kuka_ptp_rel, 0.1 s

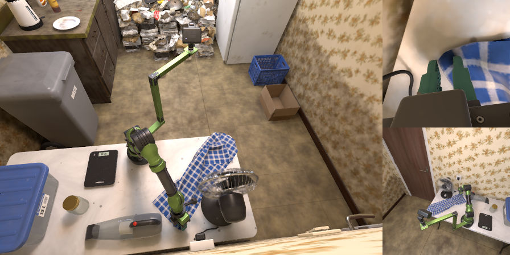R joints 16 34 1 108 -30 20 99, 463 -158 768, 33 -22 -92, -93 8 -35, 20. Camera 534 -223 1819, -32 44 -84, 78 62 3

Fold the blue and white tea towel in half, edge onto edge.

PTP_REL {A1 0.14, A2 -3.72, A3 0.03, A4 3.08, A5 -0.30, A6 0.44, A7 -1.20}
GRIP(9.9)
